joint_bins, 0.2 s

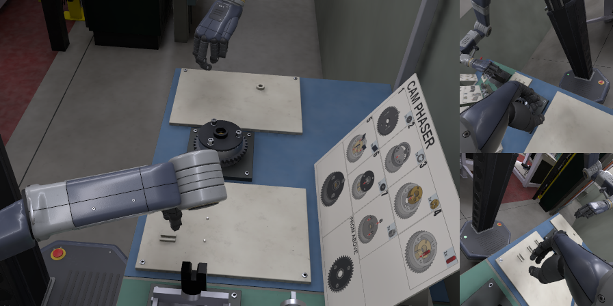R joints 68 68 -92 90 105 -87 -89, 388 -237 114, 1 0 -100, -34 94 0, 10, tips 15 35 125, 23 59 125, 6 60 125, -10 40 66, -21 39 60. L joints 56 72 -88 86 109 -90 -91, 409 203 142, 0 0 -100, 50 87 0, 14, tips 15 -32 125, 24 -61 126, 7 -61 125, -10 -40 66, -22 -39 60. Torso joints 706. Base. Camera 487 -793 802, -1 73 -69, 100 6 4

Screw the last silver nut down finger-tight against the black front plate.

done
